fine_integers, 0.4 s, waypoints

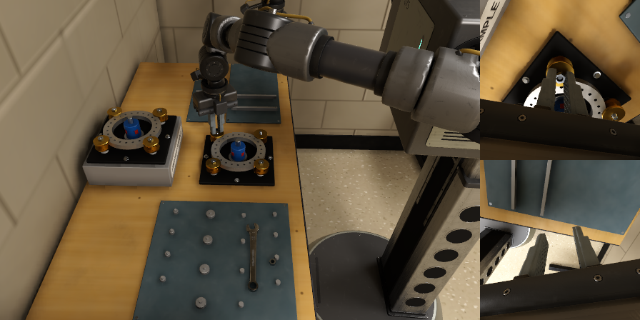R 409 -383 159, 0 0 -100, 50 -87 0, 36. L 545 -90 58, 0 0 -100, -86 -52 0, 12. Base. Camera 399 752 727, 7 -73 -68, -100 -10 0
40923,-38265,15949,-30314,-8069,-21,3555,54521,-8959,5778,27322,-15444,51,1213,0,0,0

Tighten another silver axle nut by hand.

40941,-38269,15941,-30313,-8069,-17,3555,54547,-8967,5774,17986,-25800,61,13,1,0,0
